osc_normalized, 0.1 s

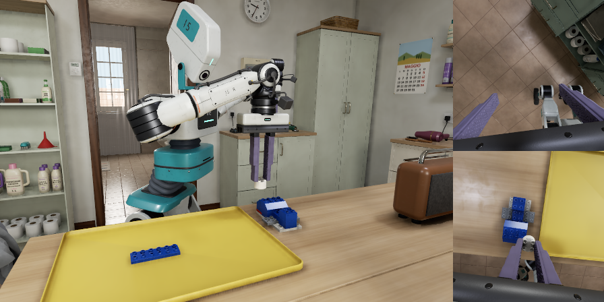R 434 -344 117, -1 0 -100, -78 -63 1, 25. L 368 301 218, 0 0 -100, 15 -99 1, 128. Base. Camera 570 -1048 315, -31 93 -18, 95 31 1

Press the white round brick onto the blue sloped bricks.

[0.055, 0.042, -0.015, 0.000, 0.000, 0.000, 1.00, 0.000, 0.000, 0.000, 0.000, 0.000, 0.000, -1.00, 0.000, 0.000, 0.000]
